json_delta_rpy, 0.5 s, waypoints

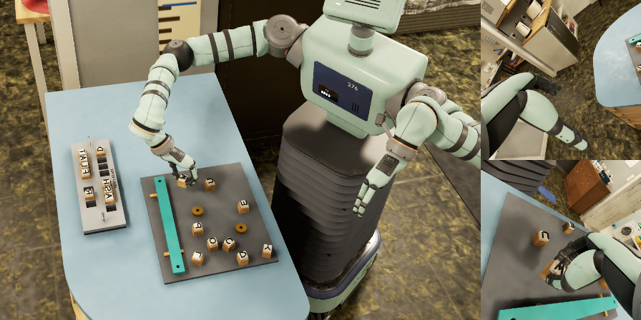R 537 -209 68, 0 0 -100, -34 94 0, 21, tips 13 24 104, 17 57 105, 3 57 105. L 484 283 336, 0 0 -100, -100 0 0, 81, tips 13 10 103, 18 -89 104, 3 -90 105. Base. Camera 1359 541 1308, -57 -39 -72, -63 77 8

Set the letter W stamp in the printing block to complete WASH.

{"right": {"position": {"x": 22.8, "y": -11.1, "z": 21.3}, "rotation": {"roll": 0.3, "pitch": -0.3, "yaw": -18.0}, "grip": 0.07, "thumb": {"thumb_x": 1.8, "thumb_y": 19.2, "thumb_z": -7.1}, "index": {"index_x": -0.4, "index_y": -12.9, "index_z": -3.8}, "middle": {"middle_x": 0.4, "middle_y": -7.8, "middle_z": -2.8}}, "left": {"rotation": {"roll": 0.0, "pitch": -0.1, "yaw": 0.0}}}
